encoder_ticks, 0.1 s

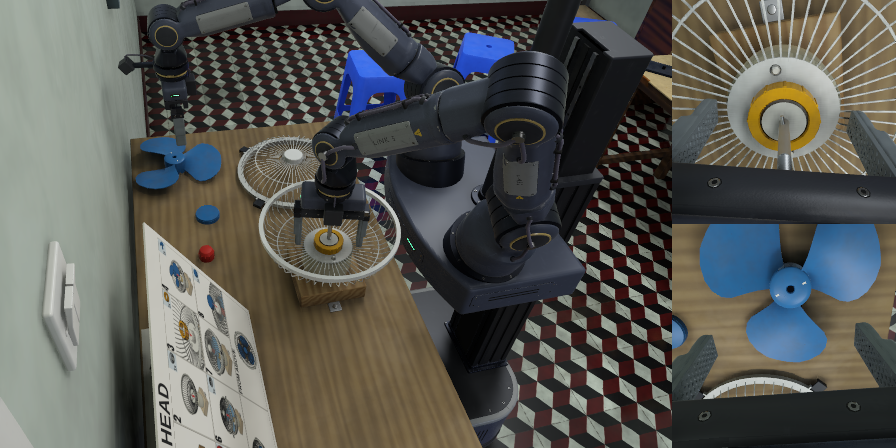R joints 0 49 -9 55 -14 75 -3, 618 -290 932, 0 0 -100, 1 -100 0, 110. L joints -8 26 19 115 -33 54 -55, 375 94 914, -1 -1 -100, -97 24 0, 103. Torso joints 480. Base. Camera 623 794 1678, -25 -67 -70, -96 27 9
2049,2605,1948,2674,1890,2897,2015,110,1959,2348,2264,3361,1675,2658,1418,103,480,0,0,2048

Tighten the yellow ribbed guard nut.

2049,2605,1948,2674,1890,2897,2015,110,1959,2347,2265,3361,1676,2660,1416,66,480,0,0,2048
